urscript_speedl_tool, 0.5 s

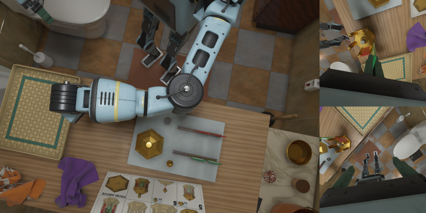R -359 599 360, 0 100 0, -73 0 68, 110. L -246 777 86, 0 100 0, -65 0 -76, 3. Base. Camera 1028, 0 99 12, 100 0 0

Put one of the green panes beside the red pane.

speedl(in_tool([0.000, 0.000, 0.000, 0.00, 0.00, 0.00]), a=5) # right
rq_move(0) # right
speedl(in_tool([0.000, -0.001, 0.030, 0.00, 0.00, 0.00]), a=5) # left
rq_move(255) # left
set_base([0.000, 0.000, 0.000])
